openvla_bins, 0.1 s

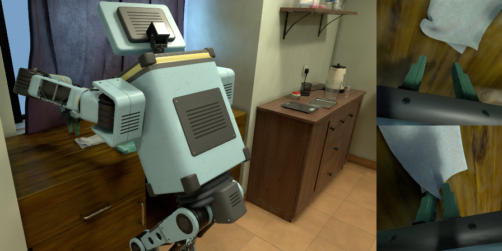R -363 31 1608, -51 51 69, -52 -83 23, 12. L -559 29 1433, -10 91 41, 83 30 -47, 42. Base. Camera 1399, 4 -93 -36

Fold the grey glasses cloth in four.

130 126 125 128 128 128 28 128 128 128 128 128 128 98 128 128 128
